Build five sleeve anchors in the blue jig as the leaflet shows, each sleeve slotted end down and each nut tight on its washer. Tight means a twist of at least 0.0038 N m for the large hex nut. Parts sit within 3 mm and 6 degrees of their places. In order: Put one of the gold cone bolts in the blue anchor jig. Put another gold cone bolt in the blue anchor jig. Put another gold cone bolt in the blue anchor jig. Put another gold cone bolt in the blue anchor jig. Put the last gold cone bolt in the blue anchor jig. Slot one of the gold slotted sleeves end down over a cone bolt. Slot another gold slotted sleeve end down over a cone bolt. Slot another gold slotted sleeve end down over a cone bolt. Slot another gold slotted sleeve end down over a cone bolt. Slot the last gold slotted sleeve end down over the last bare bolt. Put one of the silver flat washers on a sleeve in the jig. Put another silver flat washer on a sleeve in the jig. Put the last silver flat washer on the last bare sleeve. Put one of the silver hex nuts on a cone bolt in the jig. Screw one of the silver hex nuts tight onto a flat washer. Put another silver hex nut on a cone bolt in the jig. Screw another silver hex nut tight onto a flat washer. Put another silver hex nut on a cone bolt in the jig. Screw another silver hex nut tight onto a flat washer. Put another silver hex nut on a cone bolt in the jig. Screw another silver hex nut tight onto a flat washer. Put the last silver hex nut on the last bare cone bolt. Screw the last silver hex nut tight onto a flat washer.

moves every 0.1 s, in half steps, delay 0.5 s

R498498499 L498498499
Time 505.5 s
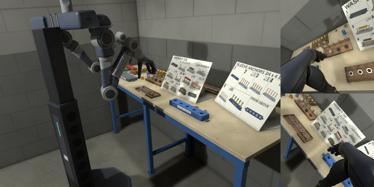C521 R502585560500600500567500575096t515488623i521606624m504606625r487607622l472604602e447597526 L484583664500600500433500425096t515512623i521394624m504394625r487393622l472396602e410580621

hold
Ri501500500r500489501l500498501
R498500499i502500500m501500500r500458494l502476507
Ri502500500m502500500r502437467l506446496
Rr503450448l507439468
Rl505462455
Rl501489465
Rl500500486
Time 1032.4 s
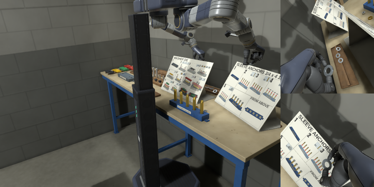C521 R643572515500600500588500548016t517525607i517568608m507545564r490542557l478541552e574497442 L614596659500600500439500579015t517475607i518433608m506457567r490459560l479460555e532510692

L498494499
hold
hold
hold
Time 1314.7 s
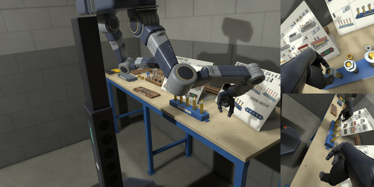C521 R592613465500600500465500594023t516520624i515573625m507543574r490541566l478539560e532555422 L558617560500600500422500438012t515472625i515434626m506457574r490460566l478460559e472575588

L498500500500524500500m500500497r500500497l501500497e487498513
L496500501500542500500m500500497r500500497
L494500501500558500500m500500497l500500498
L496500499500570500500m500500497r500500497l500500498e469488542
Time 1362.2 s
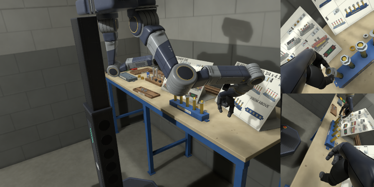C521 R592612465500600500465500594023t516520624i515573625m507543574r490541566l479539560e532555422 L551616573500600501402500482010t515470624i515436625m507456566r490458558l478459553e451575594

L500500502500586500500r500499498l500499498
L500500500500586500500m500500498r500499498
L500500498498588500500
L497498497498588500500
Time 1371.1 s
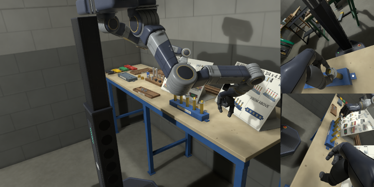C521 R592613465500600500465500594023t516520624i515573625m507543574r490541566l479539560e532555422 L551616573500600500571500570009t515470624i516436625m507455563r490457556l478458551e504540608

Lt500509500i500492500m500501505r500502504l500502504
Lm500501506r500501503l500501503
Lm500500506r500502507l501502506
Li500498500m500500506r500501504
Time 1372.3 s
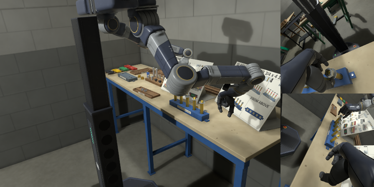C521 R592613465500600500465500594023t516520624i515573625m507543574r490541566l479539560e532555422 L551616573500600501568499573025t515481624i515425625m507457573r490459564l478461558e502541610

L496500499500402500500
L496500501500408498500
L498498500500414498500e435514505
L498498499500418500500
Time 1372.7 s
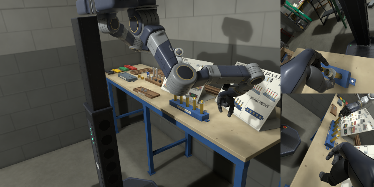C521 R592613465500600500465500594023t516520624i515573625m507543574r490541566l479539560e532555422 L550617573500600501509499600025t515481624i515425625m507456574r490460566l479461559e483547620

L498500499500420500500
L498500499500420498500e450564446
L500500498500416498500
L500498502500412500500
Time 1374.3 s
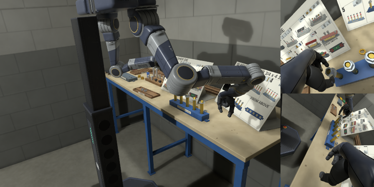C521 R592613465500600500465500594023t516520624i515573625m507543574r490541566l479539560e532554422 L551616573500600500422500438020t515477624i515429625m506456573r490459565l479461559e456579583

L496500501t500495500i500505500
Lt500495500i500507500
Lt500495500i500507500
Lt499500500i500502499
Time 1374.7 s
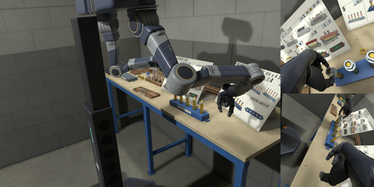C521 R592612465500600500465500594023t516520624i515573625m507543574r490541566l479539560e532554422 L551616573500600500422500438019t515477624i516430625m506456574r490460566l479461559e456579583

Lt500495499i500505498l500500499
Lt500490497i501509497m500500497r500500497l500500497
Lt501487496i501512496l501500497
Lm500500497r500500497
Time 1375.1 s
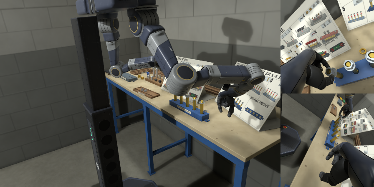C521 R592612465500600500465500594023t516520624i515573625m507543574r490541566l479539560e532554422 L551616573500600500422500438011t515472625i516435626m506456574r490460566l479461560e456579583

L496500501500508500500t501488497i502513497m500500497r500500497l501499497
L496500501500524500500i502512497m500500497
L496500501500544500500m500500497r500500497l500500498e477498514
L498500500500560500500m500500497r500500497l500500498
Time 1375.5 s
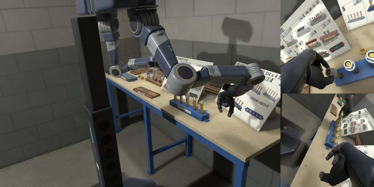C521 R592612465500600500465500594023t516520624i515573625m507543574r490541566l479539560e532554422 L551616573500600500422500438010t515471625i515437626m506456574r490460565l479461559e456579583

L497500503500572500500e486472579
L496502501498580500500m500500497r500499498l500499498
L494502501498584500500
L494502501499586502500m500500497r500499498
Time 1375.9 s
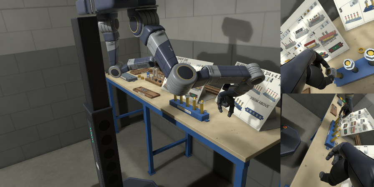C521 R592612465500600500465500594023t516520624i515573625m507543574r490541566l479539560e532554422 L551616573500600501417500445009t515471624i515437626m506456569r490460561l479460555e454579582

L496502501499586502500m500499498r499499499l500499499
L498502500498584500500
L499502502498582500500
L499502502500584500500r500499499
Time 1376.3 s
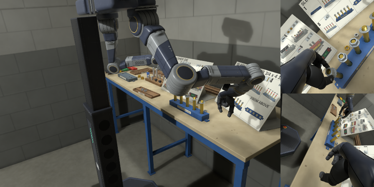C521 R592612465500600500465500594023t516520624i515573625m507543574r490541566l479539560e532555422 L551617573500600501400500495009t515471624i515437626m507456566r490460558l479460553e451573598

L500502500500586500500
L500500498498588500500
L497500497498588500500
L497502497499588502500
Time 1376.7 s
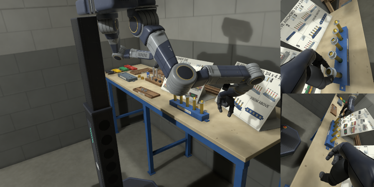C521 R592612465500600500465501594023t516520624i515573625m507543574r490541566l479539560e532555422 L550617573500600501417499556010t515471624i515437626m507455563r490459557l478459552e460555621

L498502499500586502500e593472468
L498500499500584500500
L496502499500582502500
L496502499500572502500
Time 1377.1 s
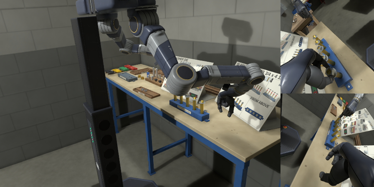C521 R592612465500600500465501594023t516520624i515573625m507543574r490541566l479539560e532555422 L550617573500600501468499595010t515471624i515437626m507455563r490458556l478458551e474549623

L498500499500560502500e558480460
L498500499500552502500
L498500499500540500500t502492498i501508498
L496500499500520500500t500498500i500502500
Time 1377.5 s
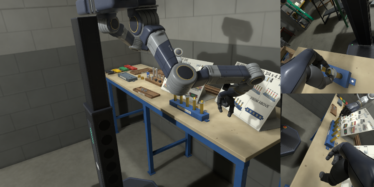C521 R592612465500600500465500594023t516520624i515573625m507543574r490541566l479539560e532554422 L550617573501600500532499595010t515471624i515437626m507455563r490458556l478458551e492543616

Lt500501500i500499500
Lt500503500i500498500
Lt500503500i500497500
Lt500505500i500494500m500500501r500500501l500500501
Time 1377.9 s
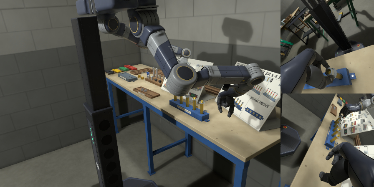C521 R592613465500600500465500594023t516520624i515573625m507543574r490541566l479539560e532555422 L551617573500600500572500569010t515471624i515437626m507455563r490458556l478458551e504539608

Lt500509500i500490500m500502504r500500503
Lt500507500i500492499m500501503r500501503l501502505
Lm500501507r500502507l500501503
Lm500500506l501503504
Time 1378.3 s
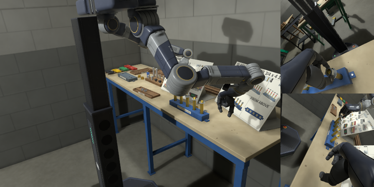C521 R592612465500600500465500594023t516520624i515573625m507543574r490541566l479539560e532555422 L550617573500600500578500563012t515473625i515435626m507455563r490458556l478458551e506539607

Lm500500506l501502503
Lr500500502
L498500500500494500500m500500502r500500502
L498498500500468500500l500499501
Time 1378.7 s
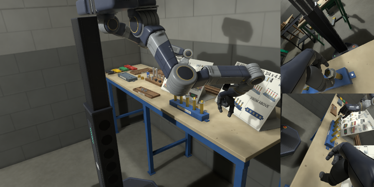C521 R592612465500600500465500594023t516520624i515573625m507543574r490541566l479539560e532555422 L550617573500600500578500563024t515481625i515426626m507456566r490458559l478459553e506539606

L496498501500442500500e459512536
L494498501500424500500
L494498501500414500500l500500501
L496498501500408498500l500500501e412526543
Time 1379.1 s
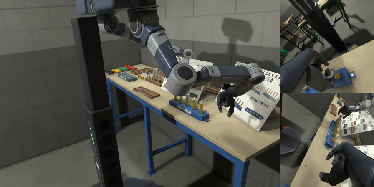C521 R592612465500600500465500594023t516520624i515573625m507543574r490541566l479539560e532555422 L550617573500600500578500563026t514482625i515425625m507457573r490460564l479462558e506539606

L498500500501404498500
L498500499500402500500e408526528
L498498499500404500500
L498498500500410500500
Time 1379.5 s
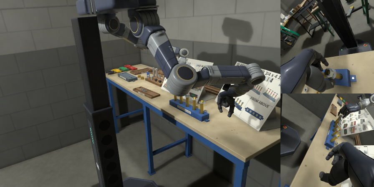C521 R592612465500600500465500594023t516520624i515573625m507543574r490541566l479539560e532555422 L550617573499600500540500591026t514482625i515425625m507457574r490460566l479461559e492544616

L498498500500418498500
L496500499500420498500
L495500497500420500500
L498500499500420500500
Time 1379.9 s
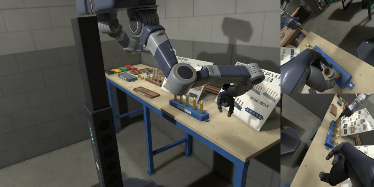C521 R592613465500600500465500594023t516520624i515573625m507543574r490541566l479539560e532555422 L550617573499600501468499595026t514482625i515425625m507457574r490460566l479461560e472549623

L500500500500418500500
L500498502502414500500
L499500502502408500500
L499500502502406500500t501496500i500502500
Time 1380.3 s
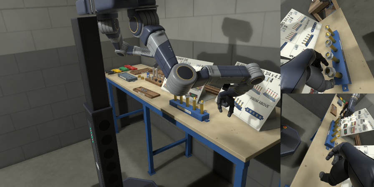C521 R592612465500600500465500594023t516520624i515573625m507543574r490541566l479539560e532555422 L550617573499600501418499557026t514482625i515425625m507457574r490460566l479461560e460555621

L497502503502412501500e519542395
L492506502503424503500t501492499i501506500m500500498r500499498l500500498
L492504502502454501500t500499500i500500501m499500500r500499500l500499500
L494504501500484502500t500496499i500503499
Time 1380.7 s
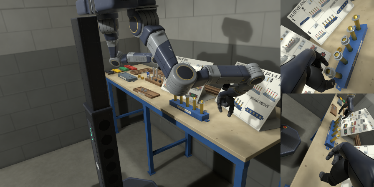C521 R592612465500600500465501594023t516520624i515573625m507543574r490541566l479539560e532555422 L551616573500600500400500506026t514482625i515425625m507457574r490460566l479461560e453568607

L495502503t499501500i499500500r500500501l500500501
Lm500500501
hold
hold
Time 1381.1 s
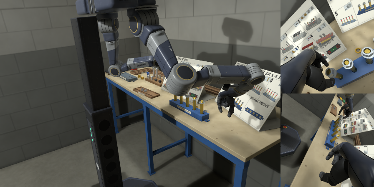C521 R592612465500600500465500594023t516520624i515573625m507543574r490541566l479539560e532554422 L551616573501600500417501444020t515478624i516428625m507457574r490460566l479461559e455578585

hold
L496502501
L496502501
hold
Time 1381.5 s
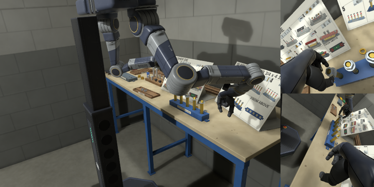C521 R592612465500600500465501594023t516520624i515573625m507543574r490541566l479539560e532554422 L551616573500600500422500438018t515476624i515429625m506457574r490459566l479461560e456578584

hold
Lt500496500i500505500
hold
Lt500496500i500505500
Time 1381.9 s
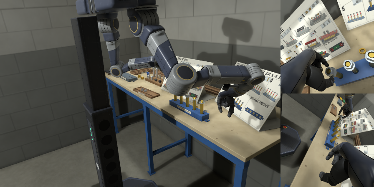C521 R592613465500600500465500594023t516520624i515573625m507543574r490541566l479539560e532554422 L551617573500600500422500438019t515477624i515428625m506457574r490459566l479461560e456578584

Lt500497500i500506500
Lt500497500i500506500
Lt500497500i500506500
Lt500499500i500503499
Lt501494499i501507498m500500499r500500499l500500499
